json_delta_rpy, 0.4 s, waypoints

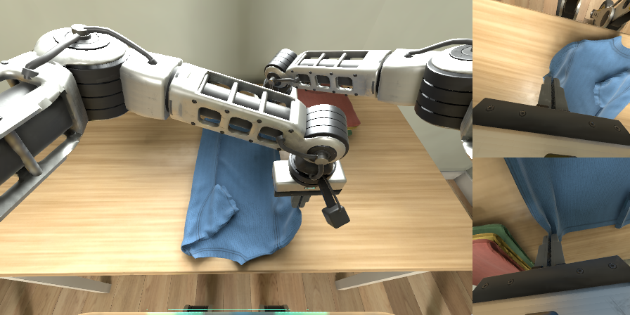R 599 -101 857, 29 0 -96, 0 100 0, 3. L 302 -129 903, 0 -8 -100, 0 100 -8, 3. Base. Head 0 54. Camera 113 0 1325, 58 0 -81, 0 -100 0

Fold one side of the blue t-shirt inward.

{"right": {"position": {"x": -0.9, "y": 22.6, "z": 10.3}, "rotation": {"roll": 0.0, "pitch": -0.9, "yaw": 0.3}, "grip": 0.01}, "left": {"position": {"x": -3.1, "y": 47.9, "z": 22.2}, "rotation": {"roll": -2.9, "pitch": 0.4, "yaw": 0.0}, "grip": 0.01}, "base": {"forward": -0.1, "left": 0.0, "turn_left": 0.0}}
